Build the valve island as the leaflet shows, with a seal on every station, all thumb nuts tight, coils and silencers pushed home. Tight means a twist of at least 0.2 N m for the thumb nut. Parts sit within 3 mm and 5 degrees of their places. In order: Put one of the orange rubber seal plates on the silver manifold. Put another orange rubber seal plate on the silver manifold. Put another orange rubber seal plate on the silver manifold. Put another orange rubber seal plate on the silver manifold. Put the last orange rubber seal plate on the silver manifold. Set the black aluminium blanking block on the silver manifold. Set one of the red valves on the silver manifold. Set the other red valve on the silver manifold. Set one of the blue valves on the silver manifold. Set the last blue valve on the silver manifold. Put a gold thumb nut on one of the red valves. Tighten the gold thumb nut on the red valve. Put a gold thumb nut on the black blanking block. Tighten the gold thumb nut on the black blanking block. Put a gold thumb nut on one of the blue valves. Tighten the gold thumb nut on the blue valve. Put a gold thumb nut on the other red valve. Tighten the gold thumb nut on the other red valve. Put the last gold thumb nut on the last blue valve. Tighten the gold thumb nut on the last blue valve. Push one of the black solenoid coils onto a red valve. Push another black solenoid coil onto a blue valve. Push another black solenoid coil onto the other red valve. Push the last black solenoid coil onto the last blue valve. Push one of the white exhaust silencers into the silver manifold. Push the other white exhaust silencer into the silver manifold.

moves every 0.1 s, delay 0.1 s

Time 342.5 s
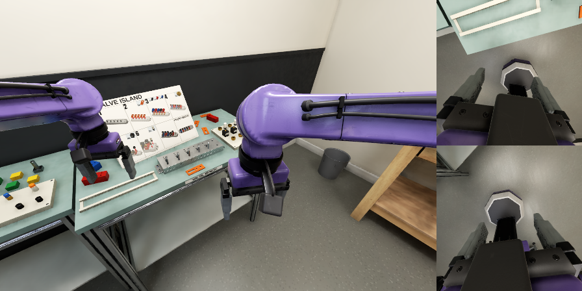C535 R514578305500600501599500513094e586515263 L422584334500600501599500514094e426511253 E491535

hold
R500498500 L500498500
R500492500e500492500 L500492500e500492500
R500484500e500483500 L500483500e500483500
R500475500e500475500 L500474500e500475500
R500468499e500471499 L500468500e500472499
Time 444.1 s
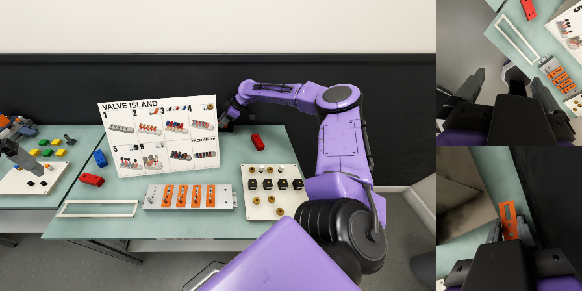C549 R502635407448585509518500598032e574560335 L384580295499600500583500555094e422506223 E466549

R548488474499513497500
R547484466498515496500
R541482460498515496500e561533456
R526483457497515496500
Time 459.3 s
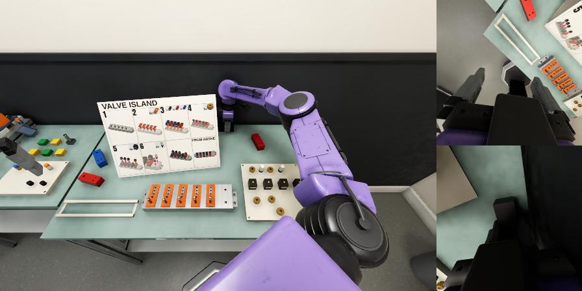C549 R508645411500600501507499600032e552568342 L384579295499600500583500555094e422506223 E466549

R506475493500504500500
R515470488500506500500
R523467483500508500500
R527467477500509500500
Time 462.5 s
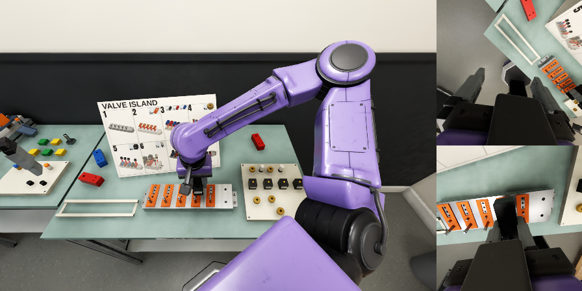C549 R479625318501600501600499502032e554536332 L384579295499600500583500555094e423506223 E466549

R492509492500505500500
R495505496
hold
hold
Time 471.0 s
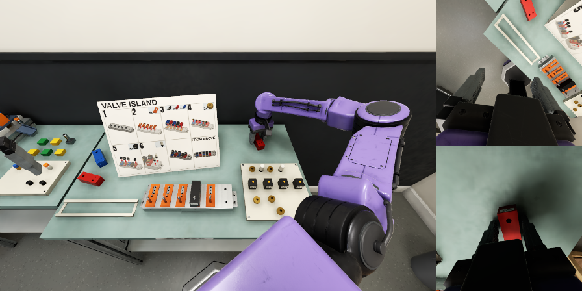C549 R544647389500600501597500524048e591564325 L384578295499600500583500555094e422506223 E466549

hold
R500500500500500500492
hold
R500500500500500500492
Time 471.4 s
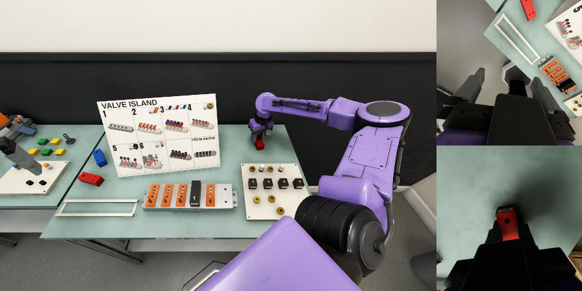C549 R544647389500600501597500524032e591564325 L384578295499600500583500555094e422506223 E466549

hold
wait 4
R500496500
R500491500
R499482500
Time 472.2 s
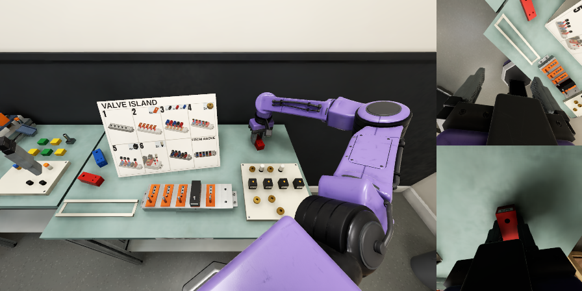C549 R544646389500600501597500524032e591564324 L384578295499600500583500555094e422506223 E466549

R499473499500499500500
R498464495500492500500
R497457491500485500500
R496456485500479500500
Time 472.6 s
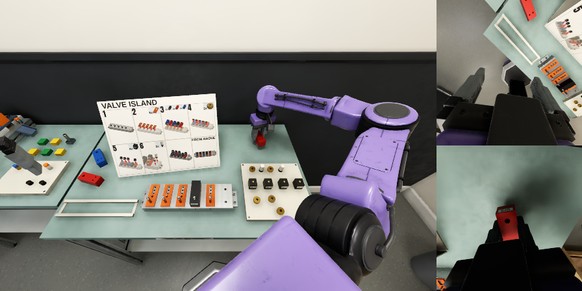C549 R543638388500600501596500528032e593564323 L384578295499600500583500555094e422506223 E466549

R494459481500476499500
R493469479500474499500
R492479478500474499500
R491487477499474500500
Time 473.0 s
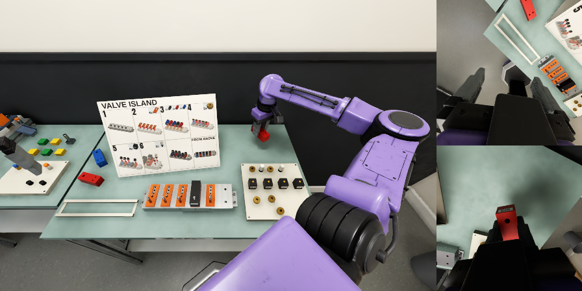C549 R541626382500600502584499555032e598568319 L384578295499600500583500555094e422506223 E466549

R490491477499474500500
R489492477499474500500
R487492476500474500500
R486493475500474500500
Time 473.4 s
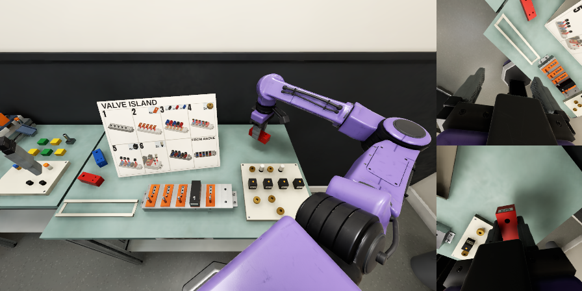C549 R537623375500600501565500576032e600571317 L384578295499600500583500555094e422506223 E466549

R485494473500474500500
R485495473500475500500
R484495473500475500500
R483496474500475500500
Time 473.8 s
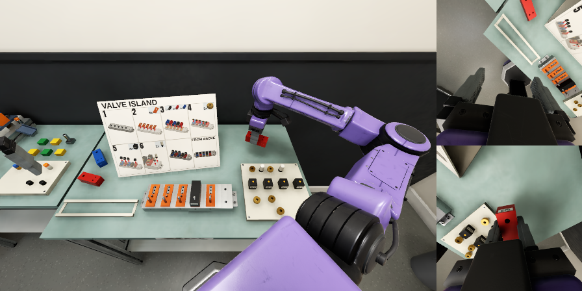C549 R533621367499600501543499590032e600573316 L384578295499600500583500555094e422506223 E466549

R483497473499474500500
R483497474499474500500
R483497474500474500500
R482498475500474500500
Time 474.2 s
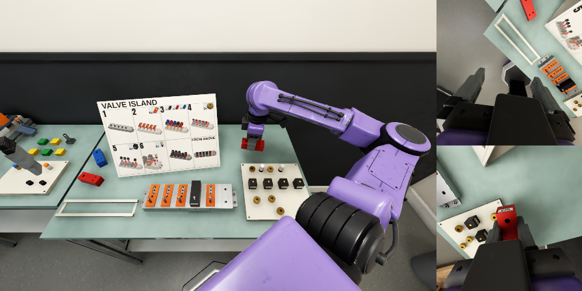C549 R526620357499600501512500599032e600573316 L384578295499600500583500555094e422506223 E466549

R482498475500475500500
R481499475500475500500
R480499475500475500500
R478500475500474500500
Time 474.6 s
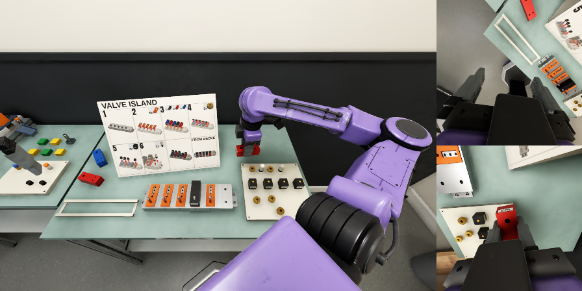C549 R520620349499600501484499599032e599569317 L384578295499600500583500555094e422506223 E466549

R477500474499474500500
R477501474499474500500
R476501473500475500500e486481511
R476501474500475501500
